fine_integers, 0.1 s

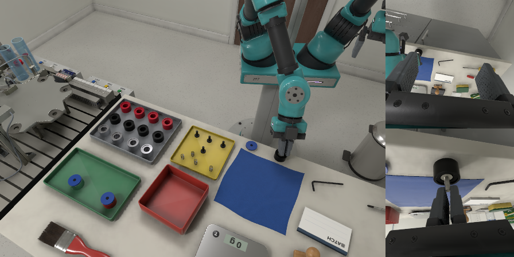R 713 -136 54, 48 0 -88, -1 100 0, 7. L 573 60 320, 0 0 -100, 35 94 0, 94. Camera 1213 -367 731, -64 -8 -76, -10 100 -2
71265,-13619,5372,-113,26449,34,663,57314,5989,31973,5513,30918,-45,9400

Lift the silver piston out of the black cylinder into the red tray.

71566,-14305,8416,-58,26454,10,0,57321,5981,31978,5512,30917,-45,9400
